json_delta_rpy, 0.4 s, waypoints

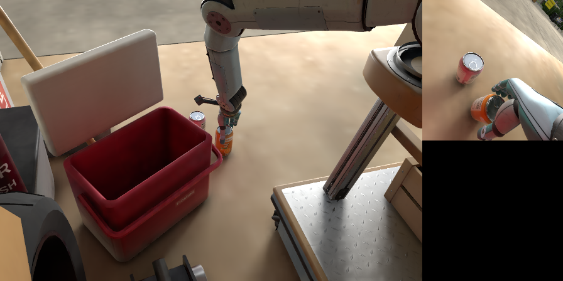R 426 -606 95, 6 17 -98, -34 -93 -18, 86, tips 15 -4 124, 21 97 126, 4 98 125, -13 98 121, -27 95 107. Camera 766 324 988, -22 -69 -69, -96 26 4

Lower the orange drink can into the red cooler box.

{"arm": {"position": {"x": 0.0, "y": -0.1, "z": -4.4}, "rotation": {"roll": -0.2, "pitch": 0.0, "yaw": 0.1}, "thumb": {"thumb_x": 0.1, "thumb_y": -0.1, "thumb_z": 0.0}, "index": {"index_x": 0.0, "index_y": 0.2, "index_z": 0.2}, "middle": {"middle_x": 0.0, "middle_y": 0.3, "middle_z": 0.0}, "ring": {"ring_x": 0.0, "ring_y": -0.1, "ring_z": 0.0}, "little": {"little_x": -0.8, "little_y": 3.3, "little_z": -1.8}}}
